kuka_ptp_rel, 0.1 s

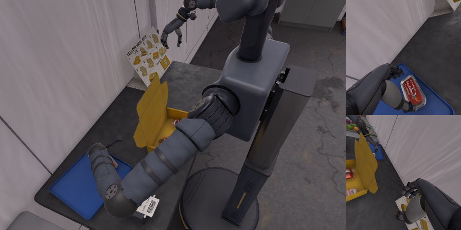R joints 128 67 -124 110 -69 52 172, 501 -260 1151, -5 2 -100, 72 70 -2, 45, tips 15 17 124, 21 77 125, 4 77 125, -12 77 121, -28 79 109. L joints 41 65 -70 92 65 -30 15, 524 337 846, -3 -9 -100, -95 30 0, 84, tips 15 3 125, 21 -96 126, 4 -96 126, -12 -97 122, -28 -97 106. Torso joints 780. Base. Camera -77 636 1759, 38 -56 -73, -85 -53 -3

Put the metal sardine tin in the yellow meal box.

R: GRIP(44.6)
L: GRIP(85.6)
L: SET_thumb({thumb_x -0.1, thumb_y 2.9, thumb_z 0.0})
L: SET_index({index_x 0.0, index_y -1.9, index_z 0.0})
L: SET_middle({middle_x 0.0, middle_y -1.8, middle_z 0.0})
L: SET_ring({ring_x 0.5, ring_y -2.1, ring_z 0.0})
L: SET_little({little_x 0.0, little_y -1.4, little_z -0.5})
